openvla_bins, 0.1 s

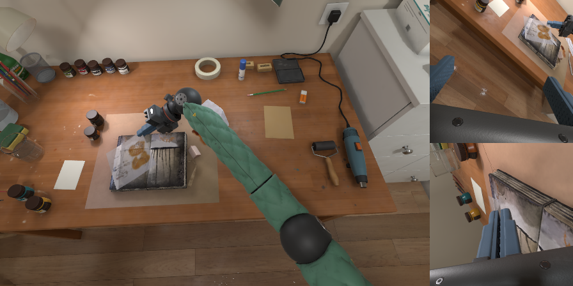R -256 -35 745, -82 47 33, 49 27 83, 2. L -406 399 271, -9 -46 88, 86 -48 -17, 110. Camera 696, -2 -46 -89

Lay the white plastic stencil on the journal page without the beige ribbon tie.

128 129 130 129 130 127 0 128 128 128 128 128 128 255
